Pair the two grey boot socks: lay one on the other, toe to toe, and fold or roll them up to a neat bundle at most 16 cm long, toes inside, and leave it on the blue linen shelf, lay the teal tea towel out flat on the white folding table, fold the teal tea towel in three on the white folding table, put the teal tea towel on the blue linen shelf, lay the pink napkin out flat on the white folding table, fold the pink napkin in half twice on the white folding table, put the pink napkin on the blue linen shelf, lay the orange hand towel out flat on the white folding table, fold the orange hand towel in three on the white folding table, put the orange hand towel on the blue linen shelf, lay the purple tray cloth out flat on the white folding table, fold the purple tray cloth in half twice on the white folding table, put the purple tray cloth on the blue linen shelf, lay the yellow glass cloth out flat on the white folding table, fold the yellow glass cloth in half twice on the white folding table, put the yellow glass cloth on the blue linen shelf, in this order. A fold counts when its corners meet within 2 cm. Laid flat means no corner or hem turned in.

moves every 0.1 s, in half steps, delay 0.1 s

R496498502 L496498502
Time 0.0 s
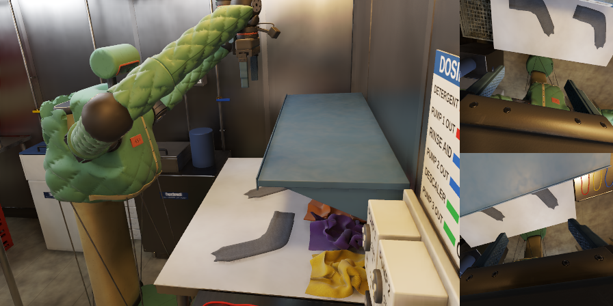C520 R511545534500600500472500404110e420545467 L495522649500600500471500404110e490525760

R493498505 L497502503
R487500510498502499495e499492502 L499508504498500499495e499502504
R476500519e486480501 L502520507498500496500e487498515
R463500531500504497490e476472500 L500532513500498494495e479498524
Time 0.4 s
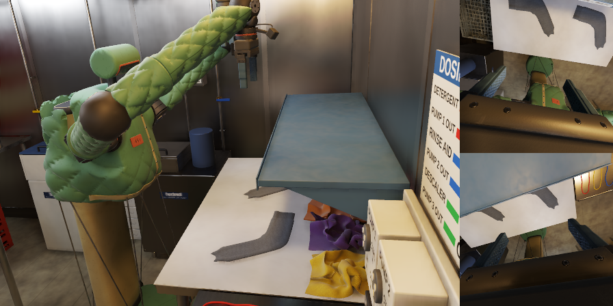C520 R510546535500600499471499404105e419544466 L496524649501600499471500404105e490525761

R451502542501506496500e467462501 L503546518498498493500e485512530
R444504550500506494495e459450505 L507556522497498492495
R443508554498508496500e466458506 L512566523497498492500
R441512557498510496494 L518576526498498490494
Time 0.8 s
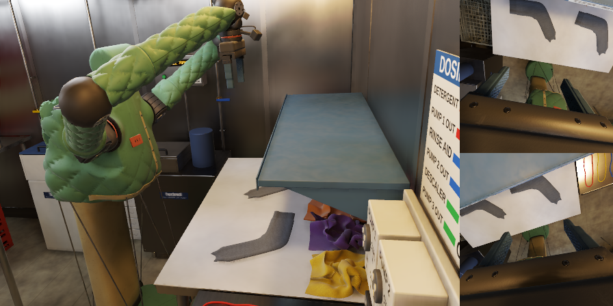C520 R499547544503600499467500406095e409535466 L497535653506600498473500404095e485527769

R444516557498510496500 L518578528498498490500
R442518559498510496495e495490503 L514580533498498490495e494554544
R445518558500510497500 L511576533496498489500
R448516558500510497496 L511576533496498489496
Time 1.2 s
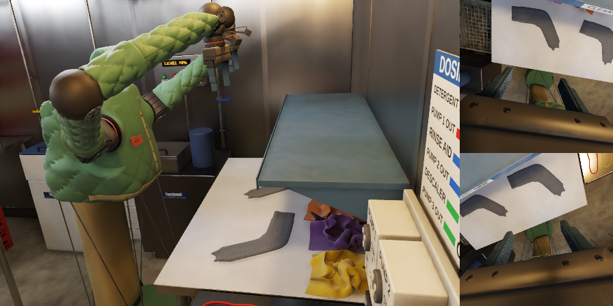C520 R487551557506600496459499409084e404531467 L501553659513599497474500403084e484538779

R459516554500510497500e511486512 L514576530498498490500
R470518548501510498497 L516572524498498493497
R481522544500510500500 L517566520498498493500e492540528
R489526538500510500497 L518562518498498493497
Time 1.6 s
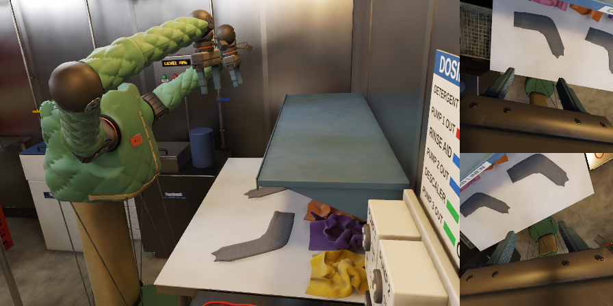C520 R479555569508600495452500412077e405527469 L505570666520598495476500403077e481549788

R493534536502510501500 L517558520499498492500
R492546538502512501497e530500515 L518556518499498492497
R493554539500512500500 L518554518498498493500
R496558539501512498497 L520556520498498493497
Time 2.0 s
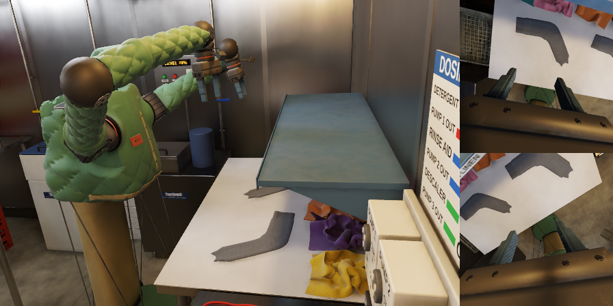C520 R479565577507600495445499417071e409525472 L510583670525597494477500403071e478557794

R497566540501512498500e541506517 L522560521498498493500
R497570534500514500500 L522558521498498493500
R498572533500514500500 L520556520499498492500e486530520
R499574536501512498495 L520554517499498492495
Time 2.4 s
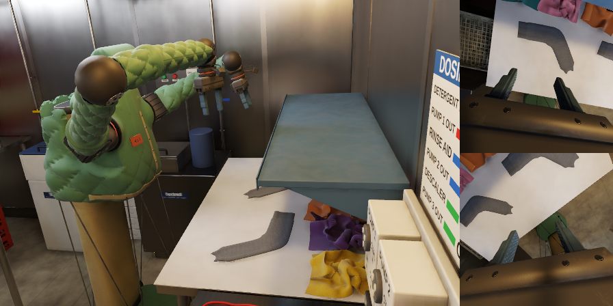C520 R479580586506600494437499422068e417525476 L515597675530595493479500402068e475566799

R500574537501512498500e550510524 L521550515498498493500
R500576537500512500500 L518550516500498494500
R503572537500512500500 L515550516500498494500
R503572537501514498495e555516531 L515554513498498496495
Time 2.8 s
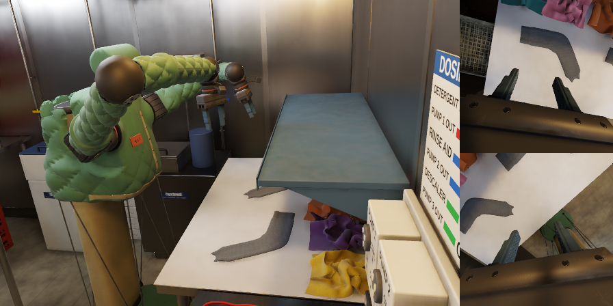C520 R479596594506600493430499429063e426527481 L520609679535594493480500402063e471572803

R506566534501512498500 L518552510498498496500
R508562533502512501497 L519550511498498496497
R515562531502514501500e557520535 L519548511498498496500
R522562532503514500497 L521546510501498496497
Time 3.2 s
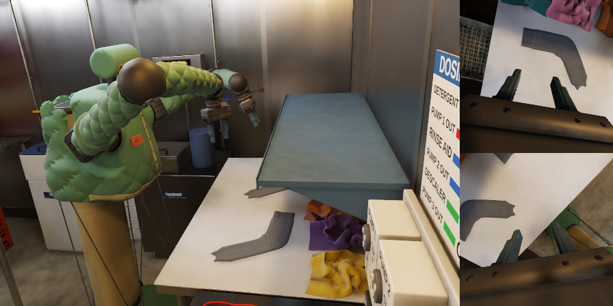C520 R482611602505600493423499436055e438530488 L525621682537592492482499402055e469579806

R528566535504514501500 L522548508501498496500e503510500
R533566536504514501500 L523550507500498497500
R533566536504514501500e561536542 L523548507
R530568536504514501495 L522548505500498497495
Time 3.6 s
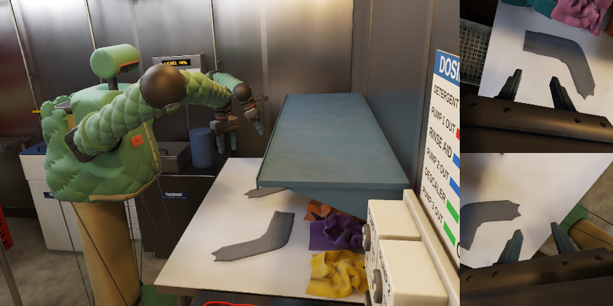C520 R489626610503600495417499445052e449535496 L530632684539592493483500401052e468582807

R528564532504512501500 L522544505
R526558528504512501500 L522540505500498497500
R526550522504512501500e539538525 L519536506
R523542517504508501500 L513528506500500497500
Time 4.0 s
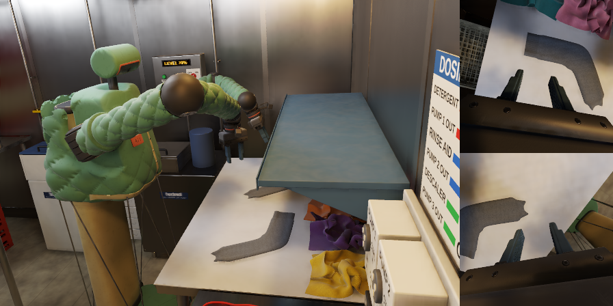C520 R495640617500600497412499453047e460543503 L536642686541591494484500401047e469584807

R517530514504506501500 L510518503
R511520509503504500503 L506510502498500499503
R506510505 L503504500
L498500499
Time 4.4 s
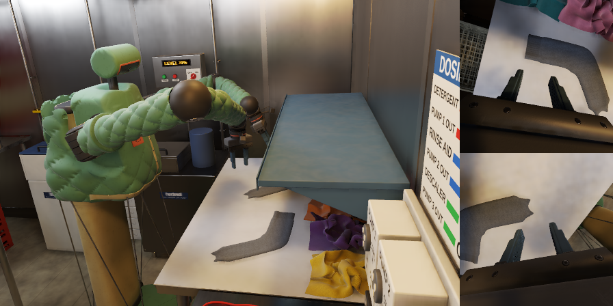C520 R500647619500600499410499457048e464548506 L538647687542591493484500401049e468586807

R498498499500502500495 L497498497501500498495
R497496497
hold
hold
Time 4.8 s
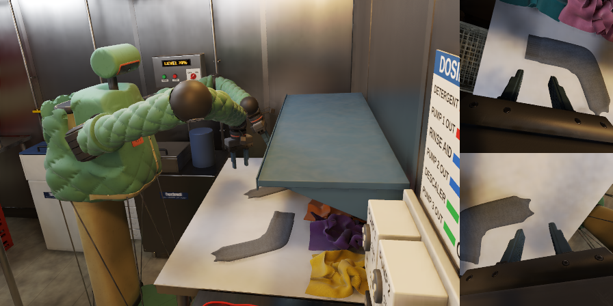C520 R500647620500600499409499457045e465548506 L538647686542590493484500401045e469586807

L497496500
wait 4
L497496497
R494496498 L495494496
L495492496
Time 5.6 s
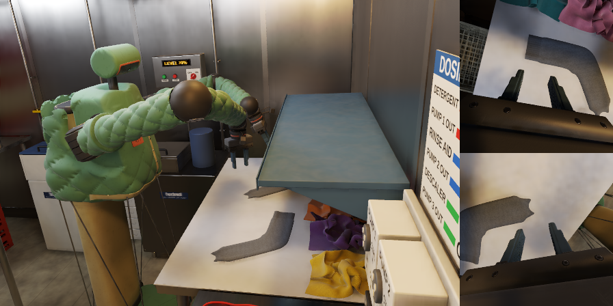C520 R500647620500600499410499457045e465548506 L538647687542590493484500401045e469586807

hold
hold
hold
R500502497 L501502498
R504510498 L505510497
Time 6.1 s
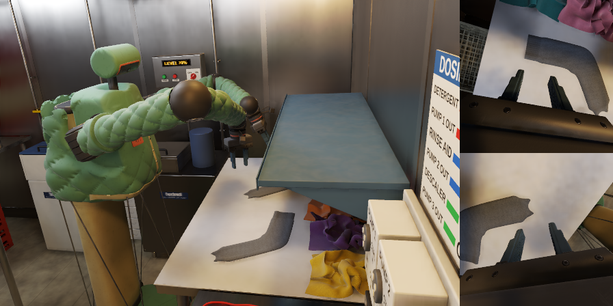C520 R499647619500600499410499457045e465548506 L538646686542590493484500401045e469586807

R510520501 L512518495500498500500
R514530502e518524513 L518526494
R520536504501498498500 L524534494
R525542505 L528538492e528502479
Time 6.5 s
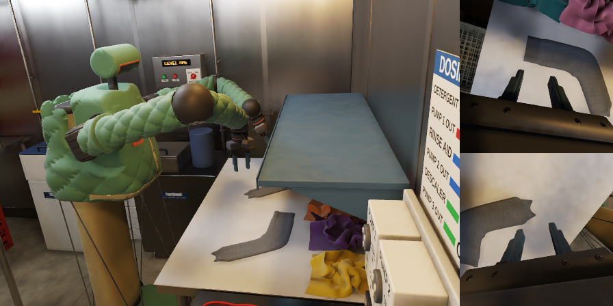C520 R502652620499600499410499457045e467551507 L541651686542591494485500401045e471587805

R527548502 L532540490
R528548501 L536542489
R529548503e527538521 L538548490
R529550506 L538550493
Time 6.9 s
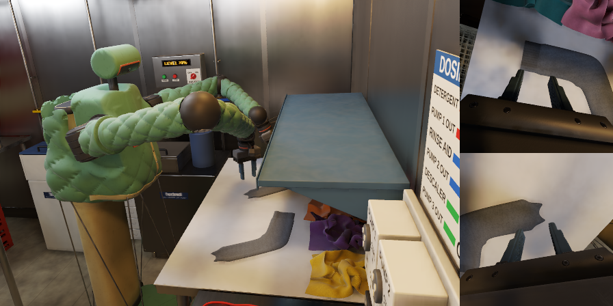C520 R508662621500600500410500457045e471558510 L549661684542591494485500401045e476588801

R527546505 L534546494498498499500
R523542504 L528542495
R519532503503500500500 L525532492
R518528500 L522526493500500500500
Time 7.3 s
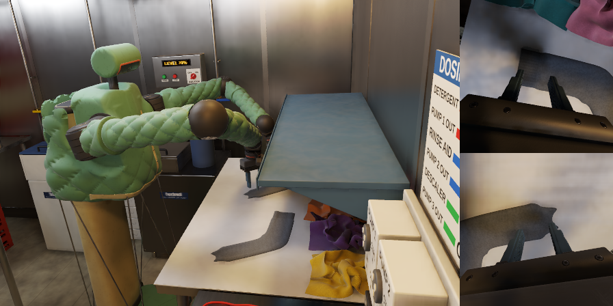C520 R515673622500600500410500457045e475565514 L557671683542591494486499401045e482590797

R513520498 L515518495
R504512498 L507510495
R498504499e507508511 L500502497
hold
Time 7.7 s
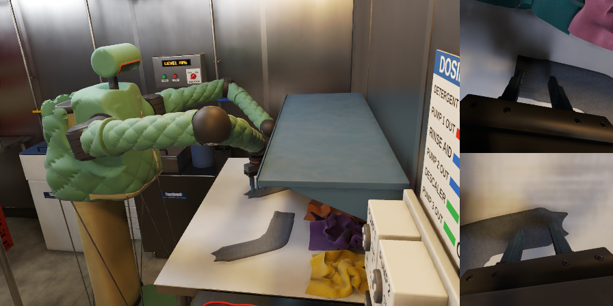C520 R518678622499600501410500457045e476569515 L561677682542591494486499401045e485591795

R497496500 L497496500
hold
R498498499
hold
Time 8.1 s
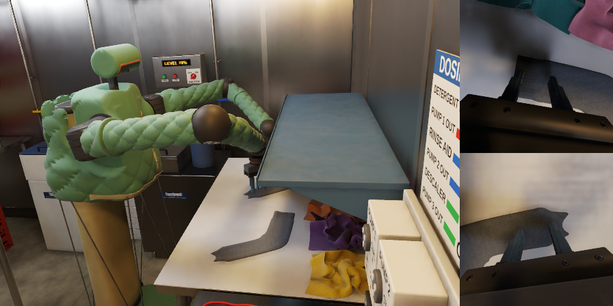C520 R518678622500600501410500457045e476568515 L561677682542591493486499401045e485592795

R498498499 L498498499
R497500500 L498498499
R497502500 L498500499
R496502499 L498500499
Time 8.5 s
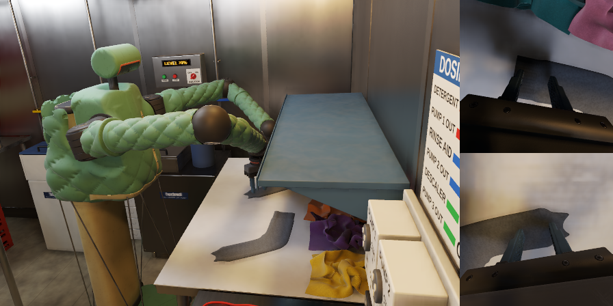C520 R518679622500600501410500457045e476568515 L561677682542591494486499401045e485592794

R497502497 L498500499
R498502499 L500500497
L498500499
hold
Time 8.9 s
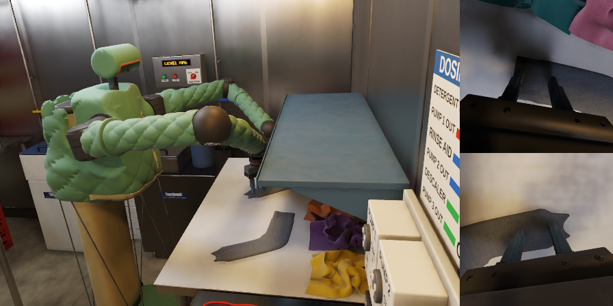C520 R518680622500600501410500457045e477569515 L561678682542591494486499401045e485592794

R496498499
L498496499
hold
R498498499 L498498499
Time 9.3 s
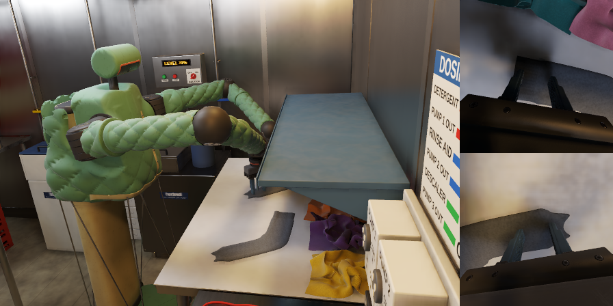C520 R518680622500600501410500457045e477569515 L562678682542591494486499401045e485592794

R498500499 L498500499
R498502499 L498500499
L498500499
R496502499 L498500499
